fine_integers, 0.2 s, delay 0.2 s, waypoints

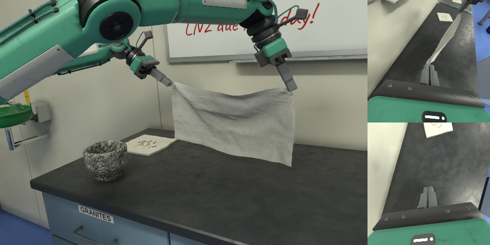R 663 -763 1103, 18 -39 -90, -91 -42 0, 1. L 718 -348 1102, 16 -77 -61, -98 -22 1, 2. Camera -113 -935 1228, 81 52 -26, 52 -85 -8
66308,-76328,110260,24029,-15327,5461,113,71799,-34816,110200,18830,-15033,9112,184

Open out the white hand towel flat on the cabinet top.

66256,-76435,110552,24016,-15330,5442,0,71844,-34838,110377,18824,-15150,9050,38
